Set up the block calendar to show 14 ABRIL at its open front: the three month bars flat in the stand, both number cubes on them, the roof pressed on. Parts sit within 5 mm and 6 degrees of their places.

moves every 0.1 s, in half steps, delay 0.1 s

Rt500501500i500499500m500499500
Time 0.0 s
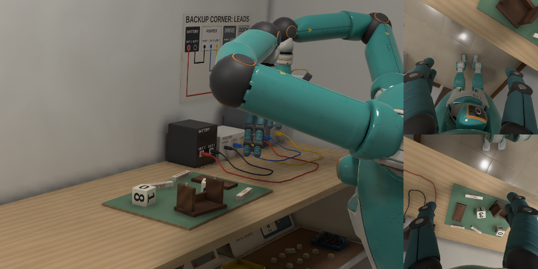C512 R553581693500600500480500402126t500425646i512574647m488574647e620520726 L533581616500600500520500598126t500575645i512426647m488426647e515537545

R509510506t500509500i500491500m500491500 L494506489
R522524514t500512500i500488500m500488500 L483516470
R527534517t500511499i500489499m500489499 L477524459
R519542520500496500500t500508499i500490499m500490499e475662566 L476524457
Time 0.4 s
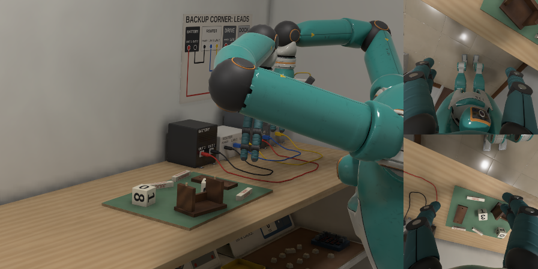C512 R556585696500600500480500402108t500437646i512562647m488562647e621533733 L530584611500600500520500598126t500575645i512426647m488426647e514540539

R510548522500494500500t500506500i500489500m500489500e475650546 L476522457
R509550526500494498500t500506500i500488500m500488500e492604521 L476520457
R506546522502494498500t500506500i500488500m500488500e500564508 L476520457
R485534513502490498500t500507500i500488500m500488500 L479518459
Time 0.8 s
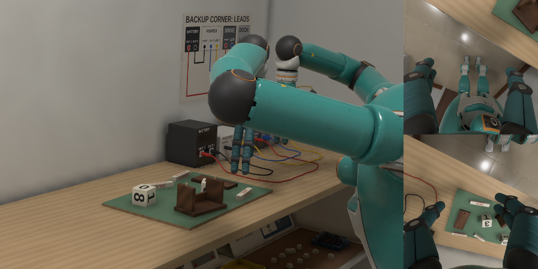C512 R558595701500600500484500401086t500445646i512548647m488548647e618558740 L525588602500600500520500598126t500575645i512426647m488426647e515544528

R464522505500488500500t500508500i500488500m500488500 L481516464
R453514503502488500500t500509500i500488500m500488500 L480516466
R451514503500488500500t500509500i500488500m500488500 L480516466
R446516504500486502500t500509500i500488500m500488500 L480516466
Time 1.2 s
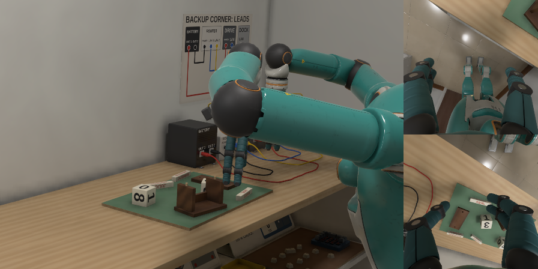C512 R549599702500600500493500400062t500455646i512534647m488534647e611556739 L521592594500600500520500598126t500575645i512426647m488426647e516546520

R420526505500480500500t500509500i500494500m500494500e423550495 L474520456
R391530503500472500500t500512500i500495500m500495500e399532483 L469524447
R378530501500470500500t500512500i500496500m500496500e401522477 L473524450
R379534503502470502500t500511500e404518469 L479520459
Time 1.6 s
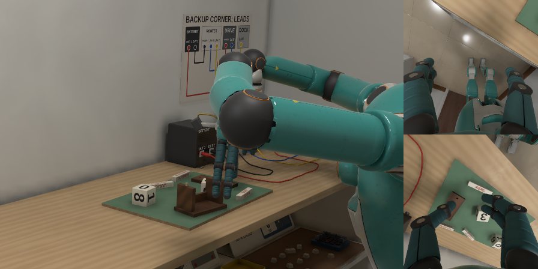C512 R528605702501600499512499401041t500468646i512526647m488526647e592564736 L515597584500600500520500598126t500575645i512426647m488426647e520549510

R378536507502468502500t500505499i500494499m500494499e404518461 L487514473
R376536509502468502500t500503500i500499500m500499500e405522453 L491508482
R376534509500468502500t500506499i500496499m500496499
R378532507500470502500t500502500i500502500m500502500 L499502496
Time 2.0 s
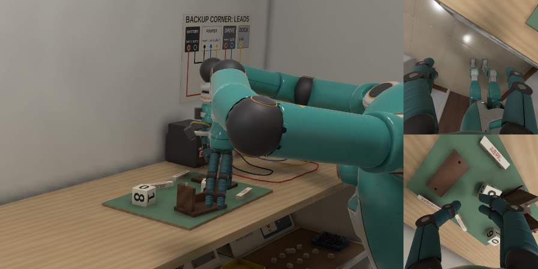C512 R502612704501600500535499406030t500474645i512522646m488522646e571569726 L513599579500600500520500598126t500575645i512426647m488426647e522550506

R389526507502472502500
R404524504502474502500
R424520504502480502500
R444518504500486502500
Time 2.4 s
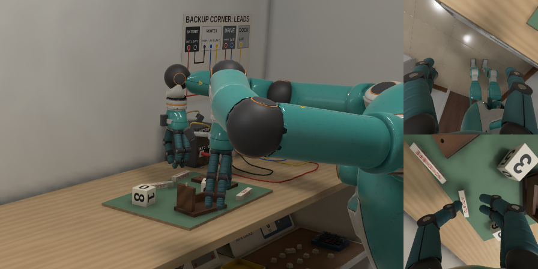C512 R481617704501600500552499414031t500475645i512524646m488524646e554569710 L513599579500600500520500598126t500575645i512426647m488426647e522550505

R459514502500490502500
R469510502502492502500
R482506501
hold
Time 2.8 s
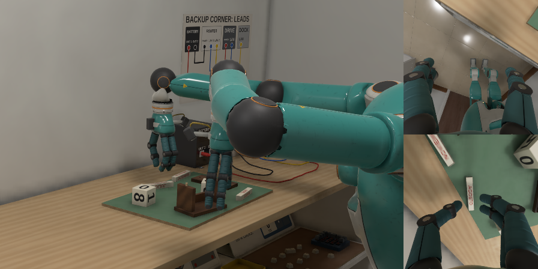C512 R474619705501600500557500418031t500475645i512524646m488524646e548568703 L513599579500600500520500598126t500575645i512426647m488426647e522550505

hold
hold
R500520498
R501540496498498502500
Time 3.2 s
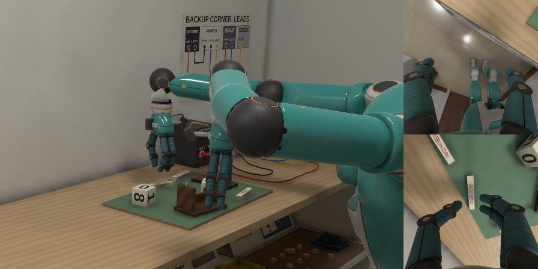C512 R474621705500600501556500417031t500475645i512524646m488524646e548568703 L513599579500600500520500598126t500575645i512426647m488426647e522550505

R500554498
R500552500500500500500
R498540500
R498524500
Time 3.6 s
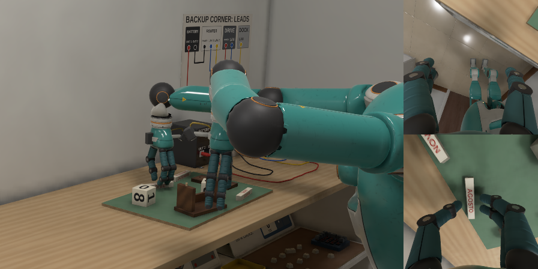C512 R474631704500600500557500418031t500475645i512524646m488524646e549573702 L513599579500600500520500598126t500575645i512426647m488426647e522550505

R500510502
hold
R500500500
hold
Rt500503500i500497500m500497500
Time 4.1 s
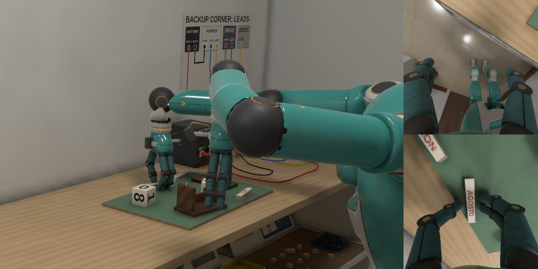C512 R474632704500600500557500418031t500475645i512524646m488524646e549574702 L513599579500600500520500598126t500575645i512426647m488426647e522550505

Rt500511500i500489500m500489500
Rt500511500
Rt500505500i500496500m500496500
Rt500504499i500497499m500497499
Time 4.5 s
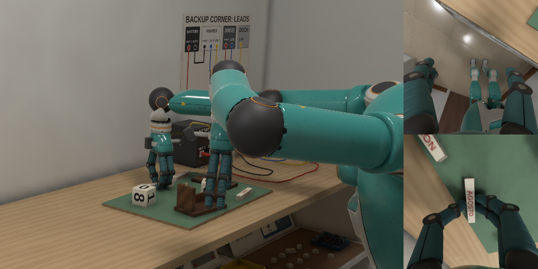C512 R474633704500600500557500418013t500485645i512515646m488515646e549574702 L513599579500600500520500598126t500575645i512426647m488426647e522550505

Rt500508497i500494498m500494498
Rt500512495i500491497m500491497
Ri500491497m500491497
Ri500491497m500491497
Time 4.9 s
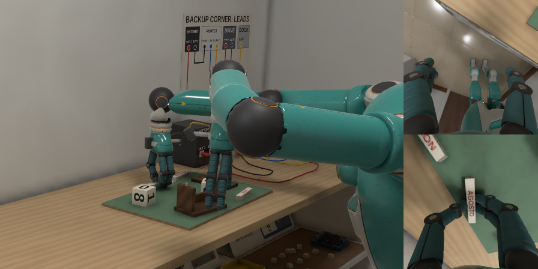C512 R474632704500600500557500418010t500487645i512514646m488514646e549574702 L513599579500600500520500598126t500575645i512426647m488426647e522550505

hold
hold
R500476500
R503452494
R517432473
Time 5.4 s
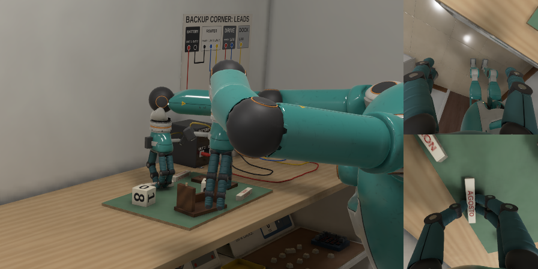C512 R474629704500600500557500418010t500487645i512514646m488514646e549572703 L513599579500600500520500598126t500575645i512426647m488426647e522550505

R537430448500498500500
R552442429500496500500
R563462416498496500500
R568472409498496498500
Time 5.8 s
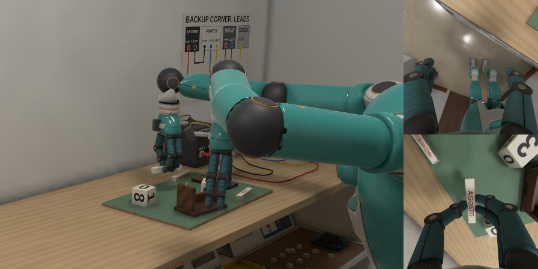C512 R483616692499600501558501419010t500487645i512514646m488514646e555570711 L513599579500600500520500598126t500575645i512426647m488426647e522550505

R569470407498494498500e517488520
R567470407e511474514
R567470407498496498500e501466504
R565468407498494498500e496464497
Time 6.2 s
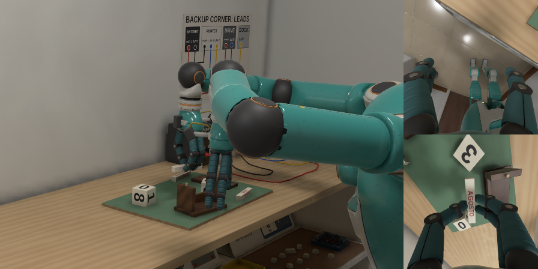C512 R497610673499600500561501421010t500487645i512514646m488514646e558565715 L513599579500600500520500598126t500575645i512426647m488426647e522550505

R563474408e490464490
R552504422498496498500e490486490
R540538442
R523562468
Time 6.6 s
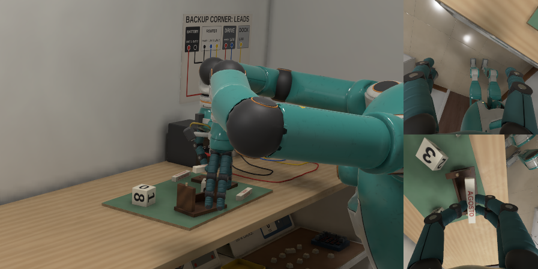C512 R509608656499600500564501423010t500487645i512514646m488514646e556562713 L513599579500600500520500598126t500575645i512426647m488426647e522550505

R508572489
R502568500
R500556502
R500540502
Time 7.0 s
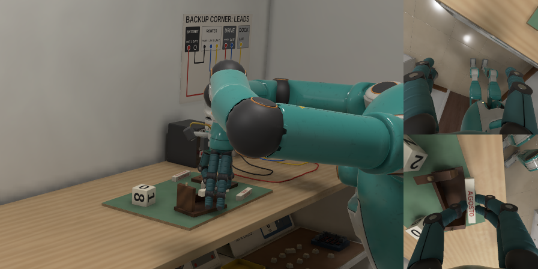C512 R511622653500600500564500423010t500487645i512514646m488514646e556570713 L513599579500600500520500598126t500575645i512426647m488426647e522550505

R500524502
R500512500
hold
hold
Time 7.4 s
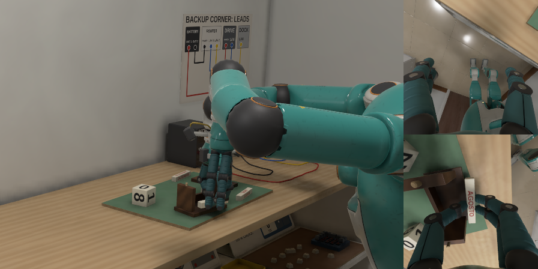C512 R511627653500600500564500423010t500487645i512514646m488514646e556571713 L513599579500600500520500598126t500575645i512426647m488426647e522550505

hold
R496508509498500500500
R491514517496498497500
R487514514497494495500
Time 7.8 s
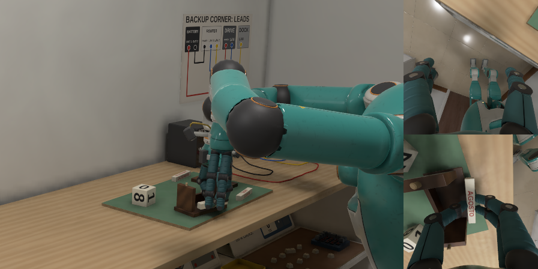C512 R510628655501600499564498423010t500487645i512514646m488514646e557572714 L513599579500600500520500598126t500575645i512426647m488426647e522550505

R487508506498490498500
R489504502500488500500
R493502505502488500500
R495504507502490500500
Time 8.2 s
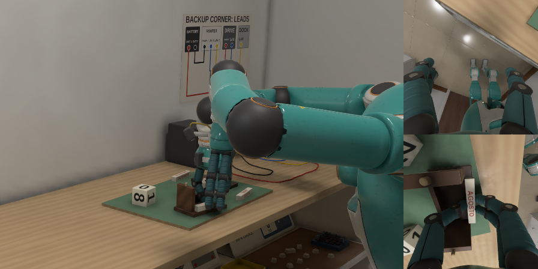C512 R508630656502600498570497429010t500487645i512514646m488514646e557573713 L513599579500600500520500598126t500575645i512426647m488426647e522550505

R495506505
R497506504
hold
hold
R500500500
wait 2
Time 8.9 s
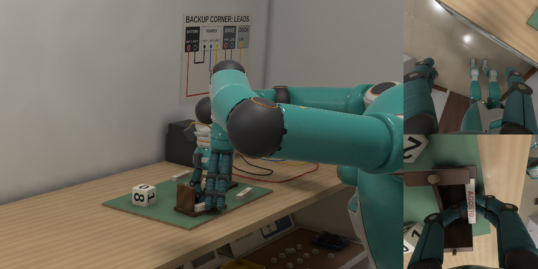C512 R508630657502600499572497430010t500487644i512514646m488514646e556573713 L513599579500600500520500598126t500575645i512426647m488426647e522550505

hold
R500500500
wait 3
Rt500507498i500494498m500494498
Rt500502499i500498499m500498499
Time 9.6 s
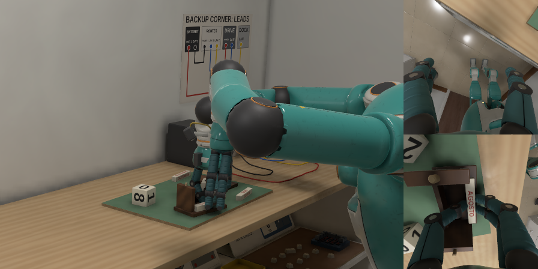C512 R508630657502600499572497430010t500487644i512514646m488514646e556573713 L513599579500600500520500598126t500575645i512426647m488426647e522550505

Rt500499500i500501500m500501500
Rt500498500i500502500m500502500
Rt500497500i500503500m500503500
Rt500495500i500505500m500505500
Rt500485500i500512500m500512500
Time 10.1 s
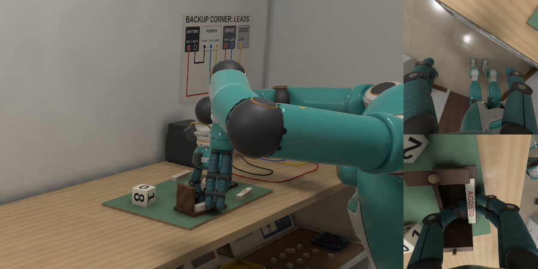C512 R508630657502600499572497430017t500483645i512517646m488518646e556573713 L513599579500600500520500598126t500575645i512426647m488426647e522550505

Rt500483500
Rt500485500i500508500
Rt500490500m500504501
R500500500504500503500
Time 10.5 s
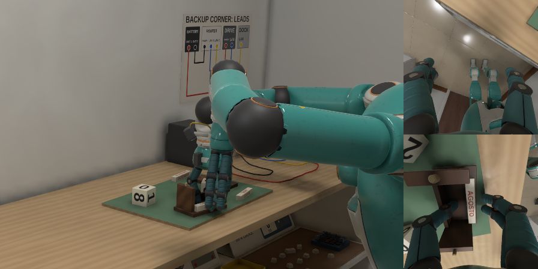C512 R508630657502600499572498430045t500466645i512528646m488528646e556573713 L513599579500600500520500598126t500575645i512426647m488426647e522550505

R504496499515500517500
R507490497527500530500t500499501
R509486496536500537500t500504501
R507486493536500537500t500506501
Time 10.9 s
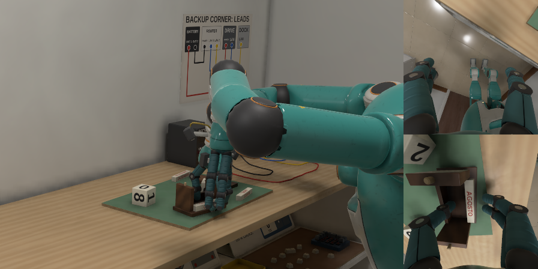C512 R508628657484597516570523432047t500464646i512528646m488529647e555570712 L513599579500600500520500598126t500575645i512426647m488426647e522550505

R500488498527500528500t500506500
R493492507517500518500
R487496514
R482498517
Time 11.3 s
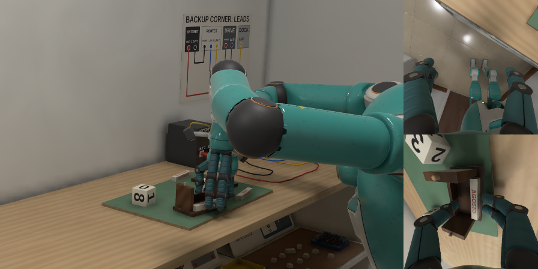C512 R507626658469590529565543437042t500470646i512529646m488529647e554569710 L513599579500600500520500598126t500575645i512426647m488426647e522550505

R480500521
R480502521
R480502519
R480500519
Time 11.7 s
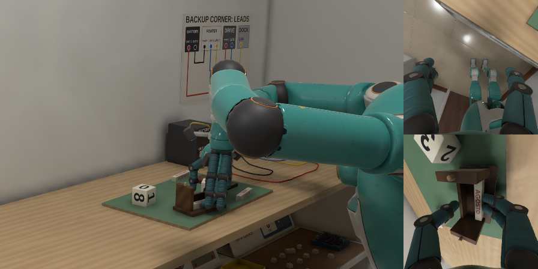C512 R503626662470591529565542437042t500470646i512529646m488529647e555569711 L513599579500600500520500598126t500575645i512426647m488426647e522550505

R482500517
R486500511
R493500505
hold
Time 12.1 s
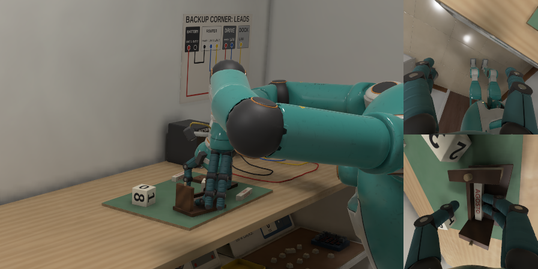C512 R500626665470591529565542437042t500470646i512529646m488529647e555569712 L513599579500600500520500598126t500575645i512426647m488426647e522550505

hold
hold
R507482495502502500500m500499500
R514462490500506500500t500504499i500498500m500496499
R512438480494516497500t500503500m500497500 L500500500
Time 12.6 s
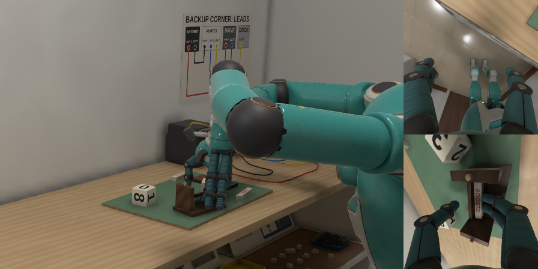C512 R501622664470590530564543436040t500471645i512528646m488528647e555567712 L513599579500600500520500598126t500575645i512426647m488426647e522550505

R508426471491526494500t500504499i500497500m500496499e480450478
R504440460485540491500t500501500i500499500m500499500e472434464
R500464457482552488500e471446458
R499504463484550489500m500501500
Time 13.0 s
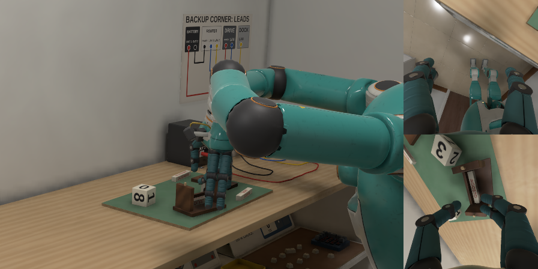C512 R503610656484595527545532416035t500473645i512526646m488525646e550556705 L513599579500600500520500598126t500575645i512426647m488426647e522550506

R499538473489538492500
R499554485495520495500
R499550496
R500538500
